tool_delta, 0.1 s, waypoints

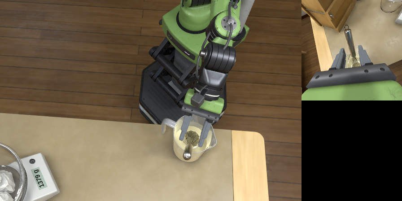R 107 785 257, -24 69 -68, -94 0 34, 40. Camera 1002, 0 91 42, 100 0 0

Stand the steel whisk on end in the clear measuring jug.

R499500494500500500500
